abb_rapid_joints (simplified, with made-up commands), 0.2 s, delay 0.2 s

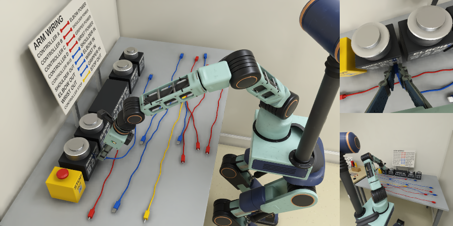R joints -56 40 -35 87 11 34 24, 628 296 59, 49 0 -87, 0 -100 0, 13. Torso joints 207. Base. Camera 188 1059 1055, 17 -71 -68, -97 -24 0
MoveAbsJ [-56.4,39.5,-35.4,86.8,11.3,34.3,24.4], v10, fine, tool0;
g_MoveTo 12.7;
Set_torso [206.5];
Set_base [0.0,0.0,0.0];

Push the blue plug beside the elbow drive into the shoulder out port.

MoveAbsJ [-54.5,41.3,-34.5,84.3,11.9,34.3,23.7], v50, fine, tool0;
g_MoveTo 0.0;
Set_base [0.1,0.0,0.0];
